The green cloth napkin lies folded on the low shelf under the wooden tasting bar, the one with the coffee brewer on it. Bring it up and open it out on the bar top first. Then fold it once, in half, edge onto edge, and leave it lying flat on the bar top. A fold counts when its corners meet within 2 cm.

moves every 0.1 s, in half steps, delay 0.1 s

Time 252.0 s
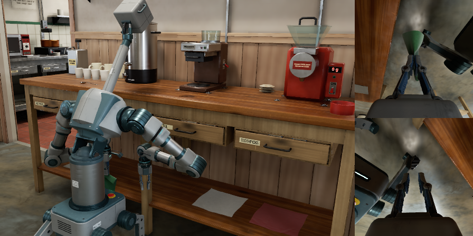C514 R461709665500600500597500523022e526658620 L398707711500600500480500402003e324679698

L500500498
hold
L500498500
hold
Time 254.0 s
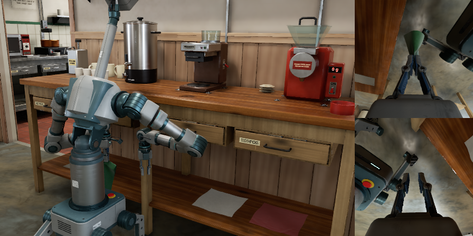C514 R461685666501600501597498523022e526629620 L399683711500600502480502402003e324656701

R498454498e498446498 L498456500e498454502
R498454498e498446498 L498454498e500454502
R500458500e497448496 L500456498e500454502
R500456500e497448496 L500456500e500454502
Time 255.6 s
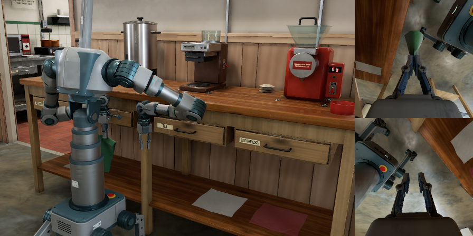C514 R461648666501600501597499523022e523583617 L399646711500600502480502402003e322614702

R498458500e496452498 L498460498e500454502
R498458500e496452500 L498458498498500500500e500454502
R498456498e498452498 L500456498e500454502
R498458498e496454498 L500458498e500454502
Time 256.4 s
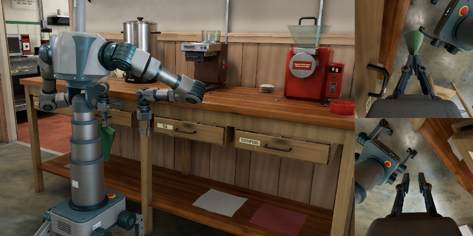C514 R461630666500600500597499523022e522563616 L398629711500600501480501402003e321594703

R498468498e496460498 L498468500e498456502
R498474498e496466500 L498476498e500462502
R498482498e498478500 L498484498e500476504
L498490500500500500500e501490504
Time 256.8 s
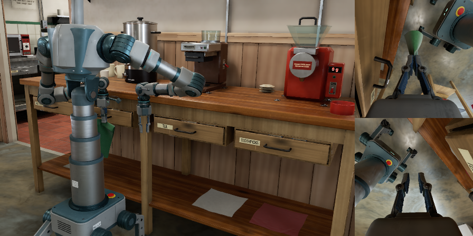C514 R461625665500600500597499523022e521556616 L398624710500600501480501402003e321586703

Le503498504
hold
L500496498
hold
hold
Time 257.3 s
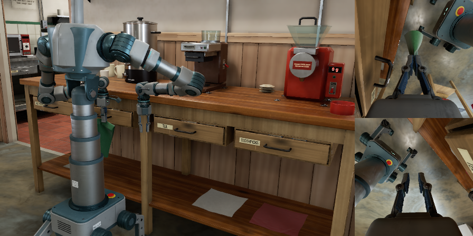C514 R461625665500600500597500523022e521556616 L398624711500600500479500402003e321586704

hold
R494456503 L507452491500496500500e518482534
R487416508 L518408482500494500500e536464565
R486404512 L521394480498494502500e549456577
R489408511 L520398482498492502500e555450577
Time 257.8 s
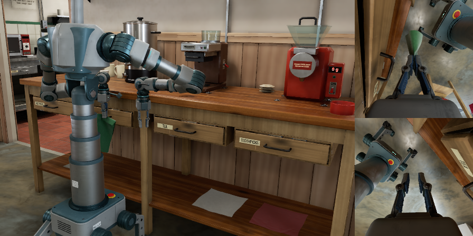C514 R459614667500600501597500523022e522551620 L401612708500600501482501402003e326580715

R491408511498502500500 L520398484498490502500e556434582
R493410509 L518400484498488502500e554420581
R495414509500502500500 L516404486498488500500e554416571
R497416510500502500500 L516406488498488500500e551418561
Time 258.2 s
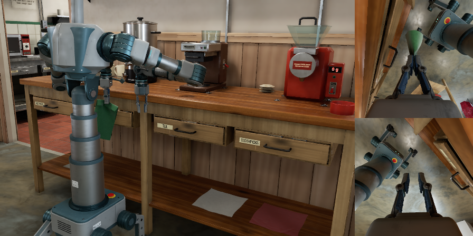C514 R457595669500600500598500522022e524544626 L405591705500600501490501400003e338564732

R499420510498504500500 L513408490498486500500e548418548
R499424510 L511412493500484502500e541418541
R501428510500504500500e503454521 L509416495500484502500e532416538
R503430510e508438515 L504418497498484500500e520410533
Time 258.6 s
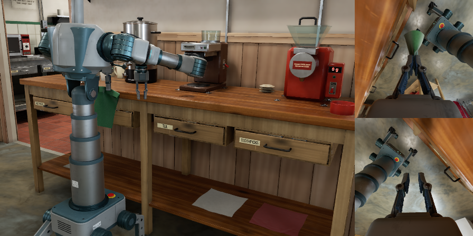C514 R457580672500600500598500520022e524537630 L408574704500600501499501400003e345551739

R505434509500504500500e506442513 L502420498498484500500e509404527
R505436509500506500500e503456508 L500424500500482500500e501402522
R509438509500508500500e503456504 L500428502500480498500e494404513
R513440510498512500500e504442499 L501428504500480498500e489406511
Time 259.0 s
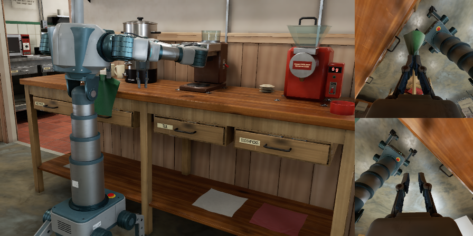C514 R459564675500600501599500516022e525522633 L409555704500600501514501401003e347525746

R517442510498514500500e507448491 L501430504500478498500e487408504
R519444508500514500500e503462490 L501432506500476498500e484410500
R523446509500516500500e504464486 L503432508500476496500e477414491
R525448509500518500500e504454482 L503436510500474496500e481430490
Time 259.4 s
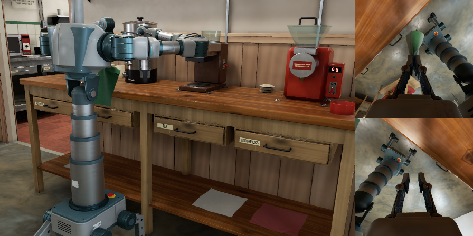C514 R462553677500600500600500507022e526514632 L410542705501600501529501404003e345509747

R527450509500520500500e502458480 L502438512502472496500e481436488
R529452508500522500500e502470482 L504442515502472496500e484442486
R531456508500522500500e502478484 L504442515502470496500
R533458508500524500500e502472480 L504446515502470496500
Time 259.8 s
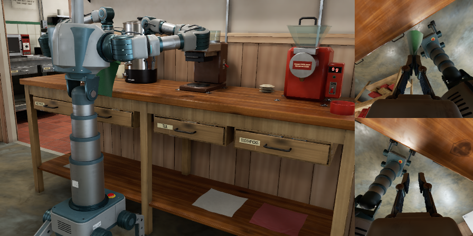C514 R469541679500600500599500489022e527504627 L411528708504600503550501414003e341492743

R537460509500524498500e503468476 L504448517503468494500
R535464506500522498500e500474482 L502454516502470496500
R522478503500514500500e501490488 L501472508502482498500
hold
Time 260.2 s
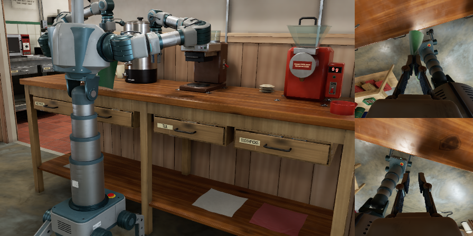C514 R477534681500600500596500473022e527499623 L411518712506600505568500427003e340487741

hold
R496498500500500498500
hold
hold
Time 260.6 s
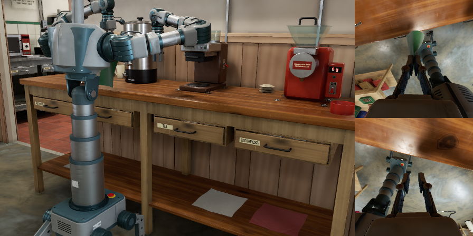C514 R478534682500600500596500472022e527499623 L412517712506600506569500427003e340487741

hold
hold
hold
R498496498
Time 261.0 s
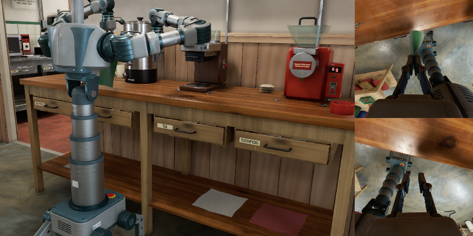C514 R478534682500600500596500472022e527499623 L412517712506600506569500427003e340487741

hold
hold
hold
hold
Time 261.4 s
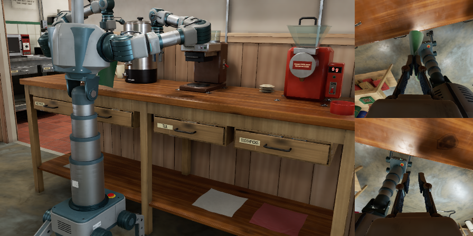C514 R478534682500600500596500472022e527499623 L412517712506600506569500427003e340487741

hold
hold
hold
hold
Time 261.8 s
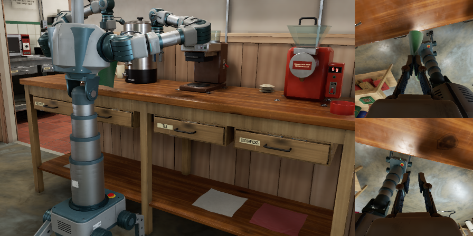C514 R478534682500600500596500472022e527499623 L412517712506600506569500427003e340487741

hold
hold
hold
hold
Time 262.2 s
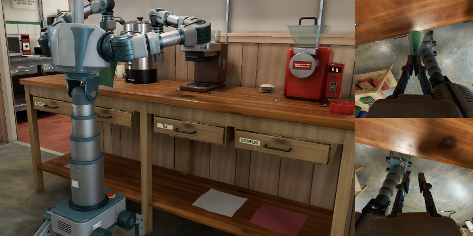C514 R478534682500600500596500472022e527499623 L412517712506600506569500427003e340487741

hold
R536514502500508500500 L490498545498494500500e468498496
R576532507500516500500 L485498591498488502500e454504496
R590538509500518500500 L485498603498486502500e462512499
R592538509500518498500 L488500595498488502500e476504497
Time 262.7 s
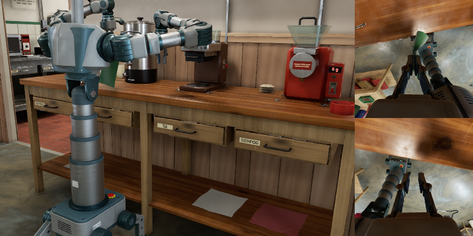C514 R488538683500600499594500465022e530503616 L410517725505600504573499431003e333488741

R592538507502518498500 L489498585500488502500e484498496
R590536505502518498500 L492498580500488502500e496502500
R588536505500518498500 L495498572500490502500
R584534506500516498500 L498500566500490502500
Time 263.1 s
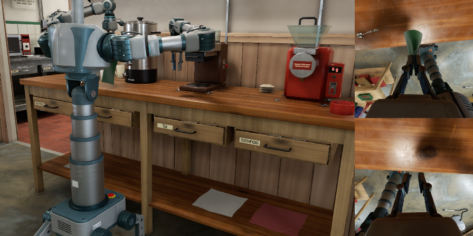C514 R506546685499600500589500454022e531507611 L408518741503600502578499437003e330488740

R552520504500510498500 L501502559500492502500
R516504500 L502502551500492502500
L501502542502492502500
L501502538502494500500
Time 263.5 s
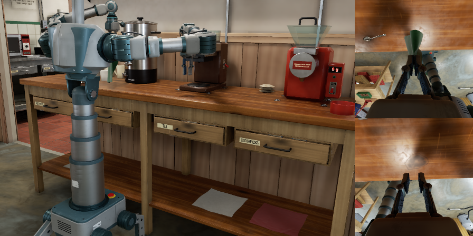C514 R517551686500600499585500447022e532510609 L408519756501600500582499443003e333489741

L504502533500494500500
L503504527
L503504521500496500500
R498498498 L502504514500496500500
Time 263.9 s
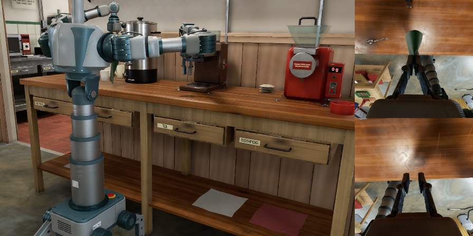C514 R517551686500600500585500447022e532510609 L409520763500600500584500446003e335490742

L501504508
L502506502
R498496500 L517514490
L535522474
